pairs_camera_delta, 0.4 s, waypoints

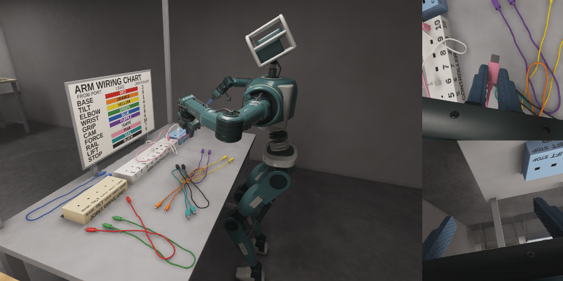R -13 -269 1652, -63 61 47, -31 36 -88, 110. L -105 -34 1121, -4 60 80, 65 62 -43, 15. Base. Camera 598, 3 -92 -39

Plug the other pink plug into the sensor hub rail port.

R: position x=+0 y=+0 z=+0 | L: position x=+38 y=-109 z=+88 rotation rx=-5.3 ry=+2.0 rz=+20.1 grip=-15 | base forward=+0 left=+0 turn_left=+0.0
